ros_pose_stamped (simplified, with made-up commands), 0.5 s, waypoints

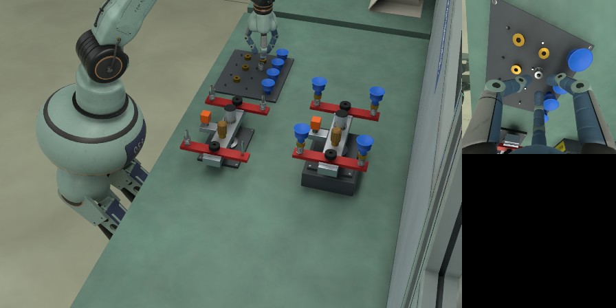R 342 354 78, 0 0 -100, 99 -15 0, 27, tips 0 -22 146, 19 11 146, -18 11 146. Base. Camera 791 -1382 1230, -23 71 -66, 95 30 -1
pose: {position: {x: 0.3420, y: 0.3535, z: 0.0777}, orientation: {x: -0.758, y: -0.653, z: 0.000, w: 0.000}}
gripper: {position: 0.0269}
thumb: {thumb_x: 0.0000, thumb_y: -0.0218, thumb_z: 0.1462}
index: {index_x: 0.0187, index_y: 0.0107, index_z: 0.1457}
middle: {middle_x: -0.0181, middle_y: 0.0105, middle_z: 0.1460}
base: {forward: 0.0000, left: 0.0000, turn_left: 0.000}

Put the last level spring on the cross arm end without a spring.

pose: {position: {x: 0.3416, y: 0.3529, z: 0.0369}, orientation: {x: -0.771, y: -0.636, z: 0.000, w: 0.000}}
gripper: {position: 0.0275}
thumb: {thumb_x: 0.0000, thumb_y: -0.0215, thumb_z: 0.1471}
index: {index_x: 0.0191, index_y: 0.0114, index_z: 0.1465}
middle: {middle_x: -0.0185, middle_y: 0.0112, middle_z: 0.1469}
